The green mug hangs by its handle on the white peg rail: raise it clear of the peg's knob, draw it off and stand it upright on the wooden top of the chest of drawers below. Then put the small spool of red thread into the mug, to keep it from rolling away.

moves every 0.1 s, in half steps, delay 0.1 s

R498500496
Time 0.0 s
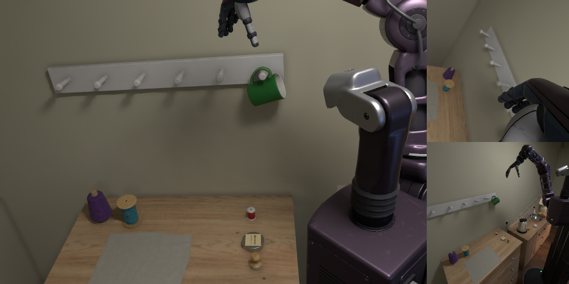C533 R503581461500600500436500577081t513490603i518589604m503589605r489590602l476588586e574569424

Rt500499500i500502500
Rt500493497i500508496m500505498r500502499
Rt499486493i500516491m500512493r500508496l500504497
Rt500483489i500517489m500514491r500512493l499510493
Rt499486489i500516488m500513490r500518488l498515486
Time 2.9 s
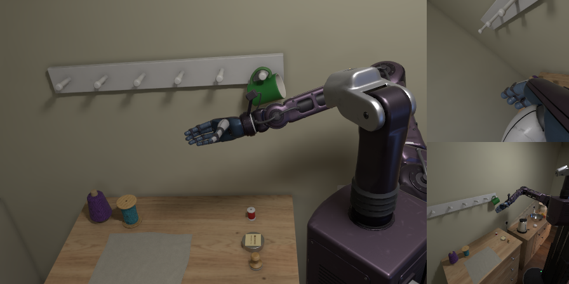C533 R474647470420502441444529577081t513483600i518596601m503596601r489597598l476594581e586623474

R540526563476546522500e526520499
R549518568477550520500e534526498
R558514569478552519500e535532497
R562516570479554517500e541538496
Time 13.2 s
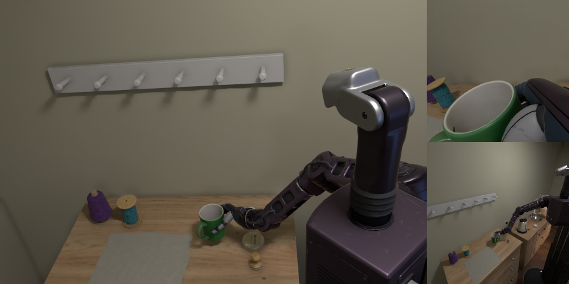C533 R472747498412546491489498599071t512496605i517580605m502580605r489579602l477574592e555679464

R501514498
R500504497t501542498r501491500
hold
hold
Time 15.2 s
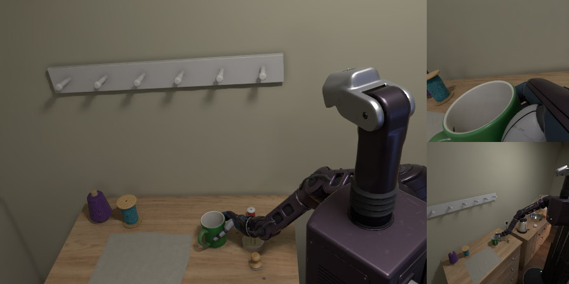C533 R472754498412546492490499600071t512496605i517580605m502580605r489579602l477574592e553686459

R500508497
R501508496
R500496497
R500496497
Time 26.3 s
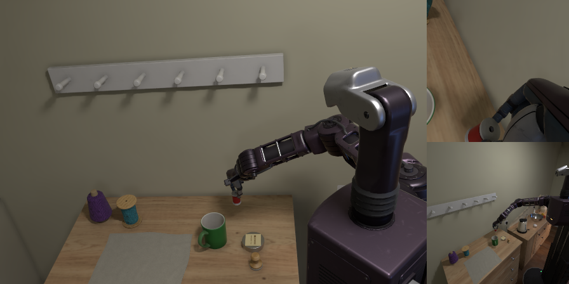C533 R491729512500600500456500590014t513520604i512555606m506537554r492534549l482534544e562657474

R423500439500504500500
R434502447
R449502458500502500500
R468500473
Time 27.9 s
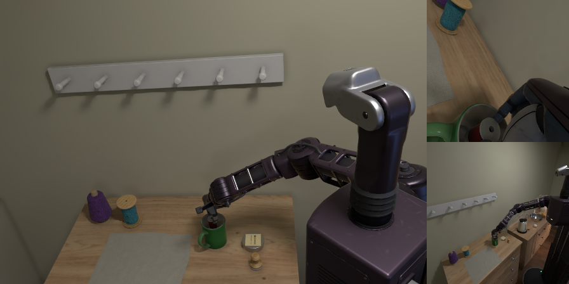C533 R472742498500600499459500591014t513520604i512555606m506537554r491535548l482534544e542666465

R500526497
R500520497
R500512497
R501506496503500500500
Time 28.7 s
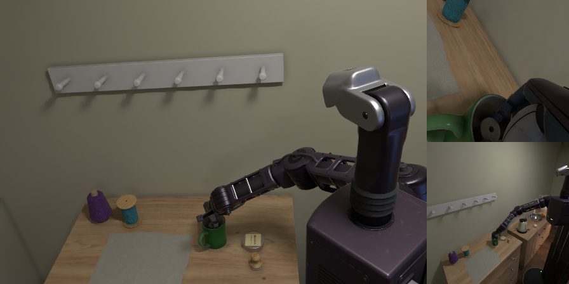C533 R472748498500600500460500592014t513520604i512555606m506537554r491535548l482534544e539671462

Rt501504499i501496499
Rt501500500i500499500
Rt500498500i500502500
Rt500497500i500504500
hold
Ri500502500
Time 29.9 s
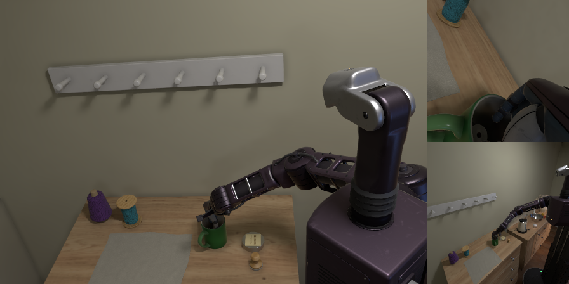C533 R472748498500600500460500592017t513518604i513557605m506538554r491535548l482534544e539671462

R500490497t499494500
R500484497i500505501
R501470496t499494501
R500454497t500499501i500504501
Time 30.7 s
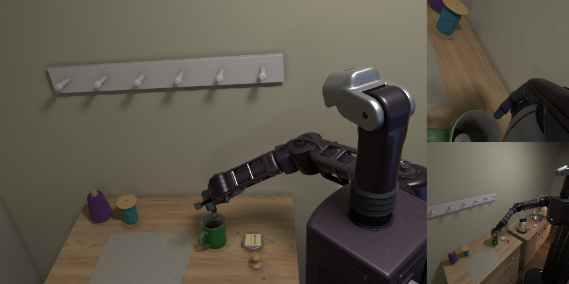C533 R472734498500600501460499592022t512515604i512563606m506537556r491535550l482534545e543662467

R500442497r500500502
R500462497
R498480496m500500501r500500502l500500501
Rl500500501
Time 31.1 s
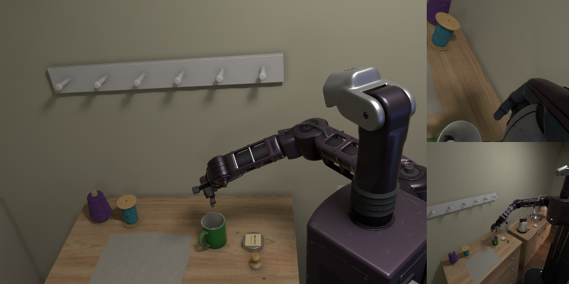C533 R472722498500600499460500592018t513518605i512561605m506537561r491534553l482532548e546655470

Rr500500502
R500498497m500500501l500500501
hold
Rr500499501l500501501
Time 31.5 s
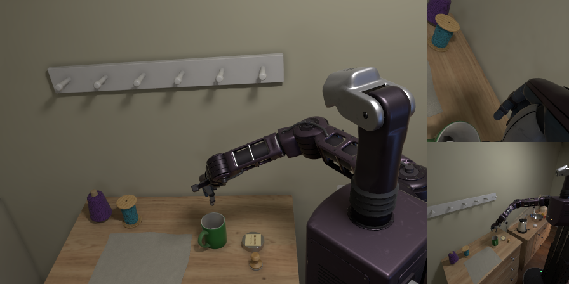C533 R472721498500600499460501592018t513518605i512561605m506536562r491534555l482532549e546654470

hold
hold
hold
hold
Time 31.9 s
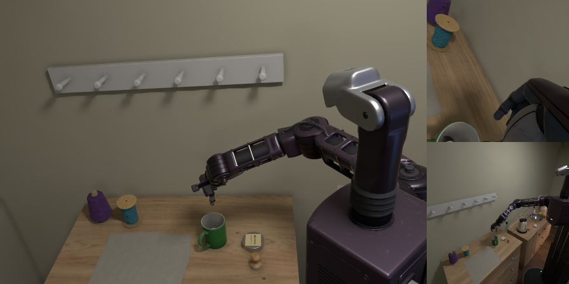C533 R472721498500600499460501592018t513518605i512561605m506536562r492534556l482533550e546654470

done
